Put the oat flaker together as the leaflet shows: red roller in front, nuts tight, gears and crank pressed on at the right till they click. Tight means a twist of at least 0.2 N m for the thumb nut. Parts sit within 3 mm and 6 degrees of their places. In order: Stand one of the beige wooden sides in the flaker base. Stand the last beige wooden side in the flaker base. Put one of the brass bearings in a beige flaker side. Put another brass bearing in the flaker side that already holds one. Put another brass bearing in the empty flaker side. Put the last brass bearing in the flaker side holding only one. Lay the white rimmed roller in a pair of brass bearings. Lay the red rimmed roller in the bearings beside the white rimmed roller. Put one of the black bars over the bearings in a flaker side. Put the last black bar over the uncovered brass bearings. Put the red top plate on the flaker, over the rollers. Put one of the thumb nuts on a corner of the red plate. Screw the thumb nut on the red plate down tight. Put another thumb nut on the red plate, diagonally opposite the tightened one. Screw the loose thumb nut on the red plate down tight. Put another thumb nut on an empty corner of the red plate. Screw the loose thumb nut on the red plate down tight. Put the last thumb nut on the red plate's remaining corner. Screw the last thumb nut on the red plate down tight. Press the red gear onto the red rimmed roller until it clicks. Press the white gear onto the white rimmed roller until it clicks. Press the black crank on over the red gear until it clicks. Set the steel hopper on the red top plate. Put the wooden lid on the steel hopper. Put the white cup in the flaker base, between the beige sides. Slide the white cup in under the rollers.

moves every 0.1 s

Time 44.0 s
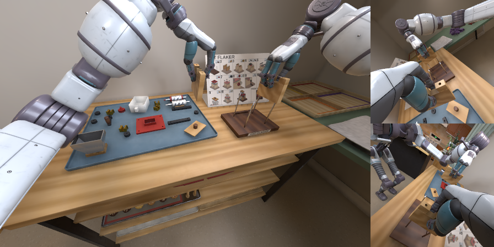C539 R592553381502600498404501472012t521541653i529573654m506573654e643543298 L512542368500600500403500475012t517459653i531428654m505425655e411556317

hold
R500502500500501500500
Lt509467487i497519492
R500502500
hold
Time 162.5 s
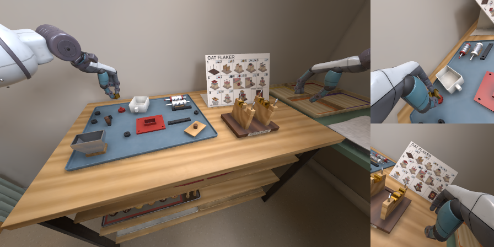C539 R632564378495599509478490597047t521525653i530591654m506592654e672542242 L413571394500600502482501402006t522461653i524424655m509445579e350524268

L551487488500508500500e509492511
L553488490500509499500
L555488491500509499500e514490516
L553490491500508499500
L548491492500508500500e514491515
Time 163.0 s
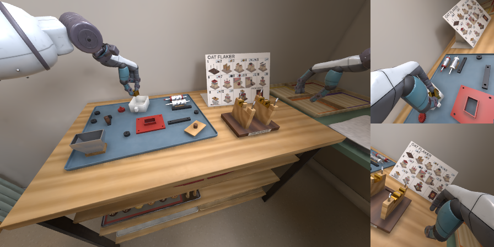C539 R632563377495599509479490597047t521525653i530591654m506592654e672542242 L441564389500600502467502406006t522461653i524425654m509445579e356519275

L543491493500508499500
L541493492500509499500
L540495492500509499500e513496514
L541494493500509499500
L542493493501509499500e516494515
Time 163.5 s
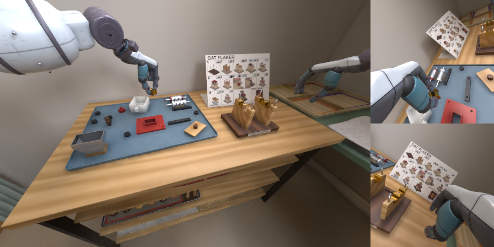C539 R632564378495599509478490597047t521525653i530591654m506592654e672542242 L463561385501600502452503412006t522461653i524425654m509445579e364517283

L542495493501509500500
L543494494500509500500
L544494494500509499500e521495518
L544495493500509499500
L543494492500509499500
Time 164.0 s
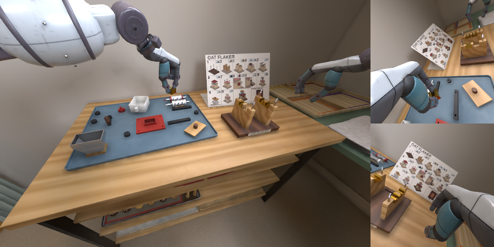C539 R632563378495599509478490597047t521525653i530591654m506592654e672542242 L486558382502600503438503421006t522461653i524425654m509445579e374514293

L542494492500509499500e522496516
L540495493501509499500
L541496494501509499500
L542496494500509499500e526499517
L543497494500509500500
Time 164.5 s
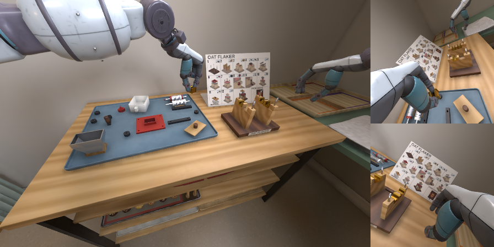C539 R632563377495599509478490597047t521525653i530591654m506592654e673542242 L509555378503600503426504433006t522461653i524425654m509445579e387512301

L543497492500509500500
L543497492501509499500e527499515
L542499492501509499500
L542500492501509499500
L542501493500509499500e530503514
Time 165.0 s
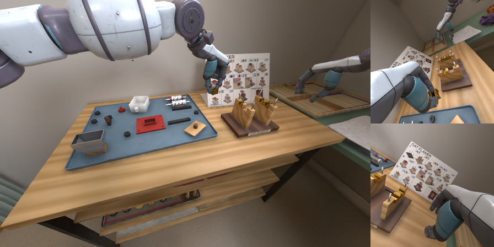C539 R632563378495599509479490597047t521525653i530591654m506592654e672542242 L531555375504600503416505446006t522461653i524425654m509445579e402513310

L543500494500509499500
L542500494500509499500
L543503493501509499500e533505512
L544505491501509499500
L544508491501509499500
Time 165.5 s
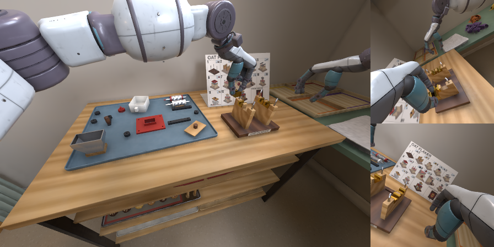C539 R632563378495599509478490597047t521525653i530591654m506592654e672542242 L554557371505600502408506461006t522461653i524425654m509445579e420515317

L541512493501509499500e533512510
L532516497500507498500
L520519500500504499500
L510519501
L505516501
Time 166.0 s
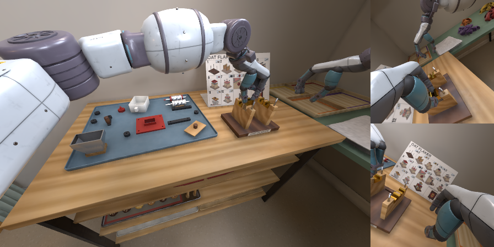C539 R632563378495599509478490597047t521525653i530591654m506592654e672542242 L567566370506600502405507469006t522461653i524425654m509445579e433522321

L502511501
hold
hold
L500501500
hold
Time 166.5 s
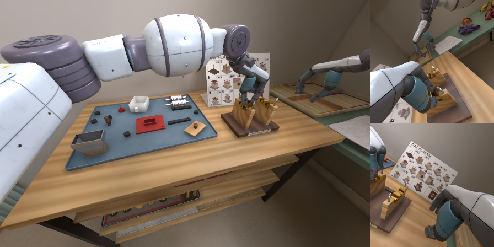C539 R632563378495599509478490597047t521525653i530591654m506592654e672542242 L567568370507600502405507469006t522461653i524425654m509445579e433524321

hold
hold
hold
hold
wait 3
L500500500e499496499
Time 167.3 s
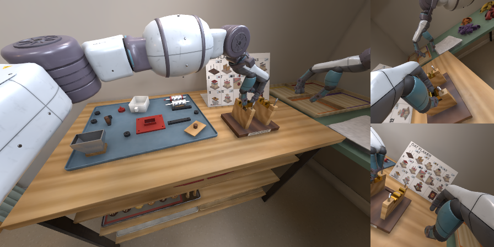C539 R632563378495599509479490597047t521525653i530591654m506592654e672542242 L567568370507600502405507469006t522461653i524425654m509445579e433524321

L500501500
L500502500
L500503500
L500504500
L499504500
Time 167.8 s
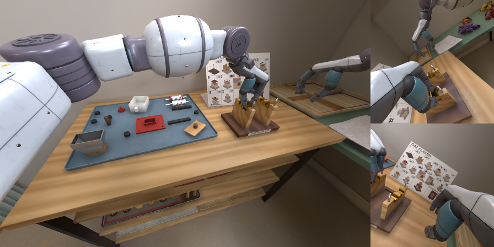C539 R632563378495599509478490597047t521525653i530591654m506592654e672542242 L567569370507600502405507469006t522461653i524425654m509445579e433524321

L499503500
L500502500
L500503500
L500503500
L500503500
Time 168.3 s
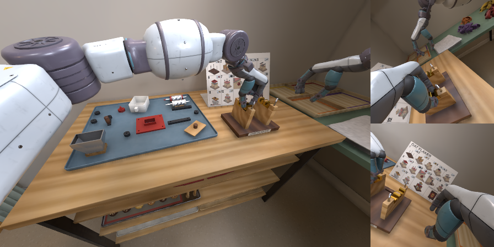C539 R632563378495599509479490597047t521525653i530591654m506592654e672542242 L567571370507600502405507469006t522461653i524425654m509445579e432525321

L500502500
L500503500
L500503500
L500503500
L501503500
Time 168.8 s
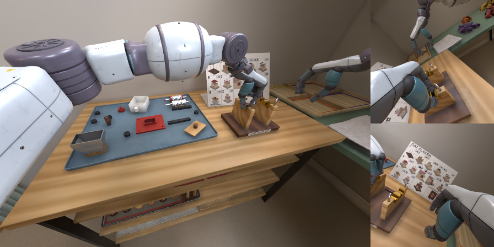C539 R632563378495599509478490597047t521525653i530591654m506592654e672542242 L567572370507600502405507469006t522461653i524425654m509445579e432526322

hold
L500500500
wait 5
Lt501487496i502512496
Lt500494499i501506499
Lt500501500i500499500
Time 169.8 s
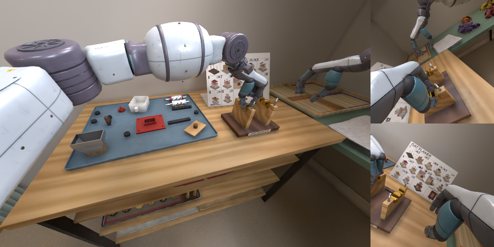C539 R632563378495599509478490597047t521525653i530591654m506592654e672542242 L567572370507600502405507469006t522461653i524424655m509445579e433526322

hold
Lt500501500
Lt500501500i500500499
Lt501502500i500499500
Lt500506500i499494500m500500502
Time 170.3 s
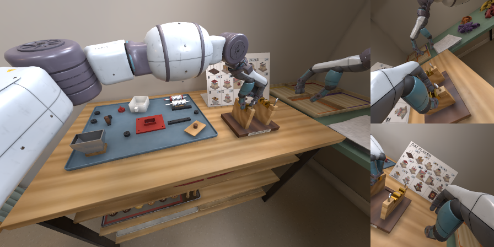C539 R632563378495599509478490597047t521525653i530591654m506592654e672542242 L567572370507600502405507469011t522464653i524422654m509445579e433526322

Lt500510500i498489500
Li499490500m500502509
Lt500505500m500502510
Lm500501509
Lm500499506
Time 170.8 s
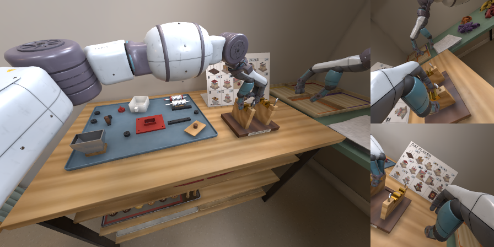C539 R632563378495599509478490597047t521525653i530591654m506592654e672542242 L567572370507600502405507469024t521473653i522411655m509447590e432526322

hold
hold
L500494500
L501487500
L501477501
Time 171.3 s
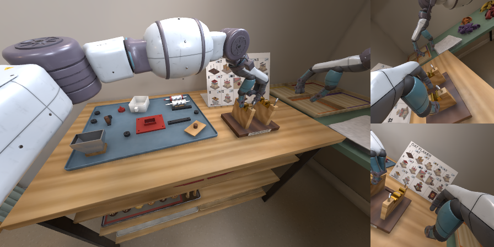C539 R632563377495599509478490597047t521525653i530591654m506592654e672542242 L567569370507600502405507469025t521473653i522411655m509446593e433525321

L501470501
L501468500e503482497
L500471499500499500500
L493479498500497501500
L484487497499495502500
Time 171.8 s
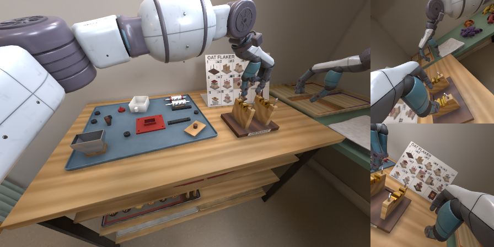C539 R632563378495599509479490597047t521525653i530591654m506592654e672542242 L566555370506600503406506466025t521473653i522411655m509446593e433517320

L472490496499494502500
L461491495499493501500e465487490
L453493493499494501500
L449494491499494502500e455491485
L448496492498494502500
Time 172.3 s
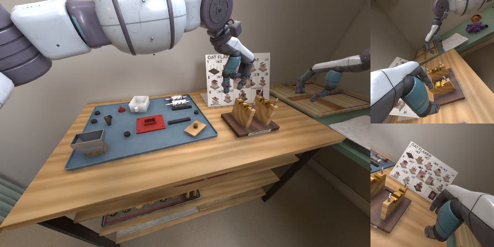C539 R632563377495599509478490597047t521525653i530591654m506592654e673542242 L543551366503600502411504455025t521473653i522411655m509446593e415511314

L449496494498494502500e458492482
L450498494498494502500
L452500493499494502500
L453501494499493502500
L455501496499492501500e465497479
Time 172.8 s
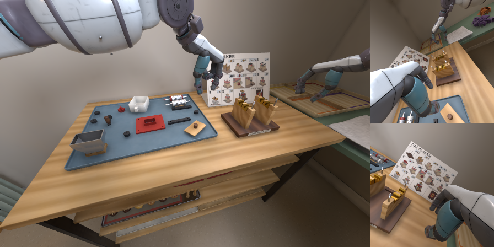C539 R632563377494599509478490597047t521525653i530591654m506592654e672542242 L517550362501600501417501444025t521473653i522411655m509446593e393510304

L457500496499492501500
L458499495500492501500
L460499495500492501500e470500478
L461499495499492500500
L460500494499492500500e472500476
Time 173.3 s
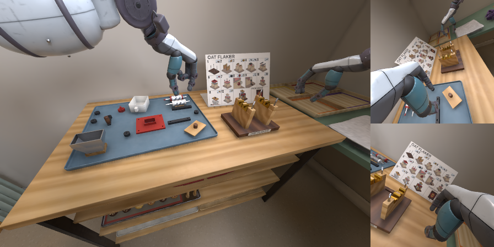C539 R632563377494599509478490597047t521525653i530591654m506592654e672542242 L496550360501600500426501433025t521473653i522411655m509446593e376510292

L462500494500492501500
L476500496500495501500
hold
hold
L502501501
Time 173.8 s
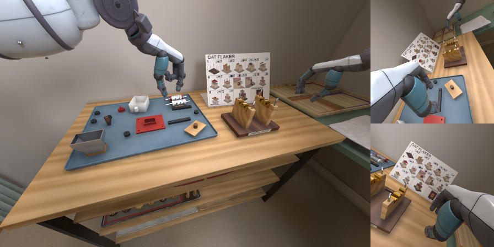C539 R632563377495599509479490597047t521525653i530591654m506592654e672542242 L487550358500600500430500428025t521473653i522411655m509446593e368510286

hold
hold
L499499499
hold
hold
hold
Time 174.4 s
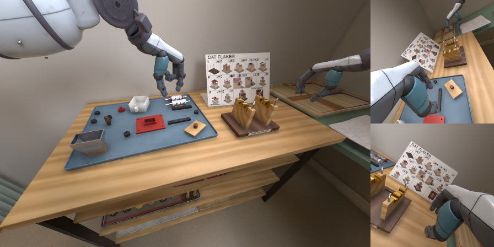C539 R632563377495599509479490597047t521525653i530591654m506592654e672542242 L487550358500600500430500428025t521473653i522411655m509446593e368510286

R496496501 L482500498500497500500
R492491502 L464500497500493500500e477503477
R484483502 L456500495500491499500
R479476503m500499500 L458501494500492500500
R473472507t500503500i500499500 L459502495500492500500e477506473
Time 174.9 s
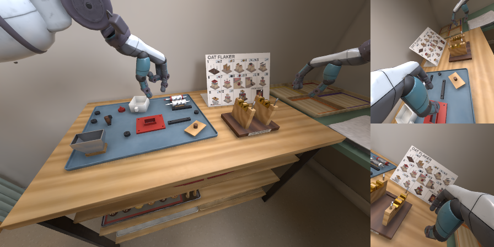C539 R627556379495599509479490597046t521525653i530591654m506592654e672542247 L471550356500600501438501421025t521473653i522411655m509446593e359513276

R469470510t500501500 L460502496500492500500
R466475511 L458502496500492500500
R466484510t500499500 L456503494499492501500e480505470
R465493510 L456504493499492501500
R465498510500499499500i500501500e490501524 L459504493500492500500
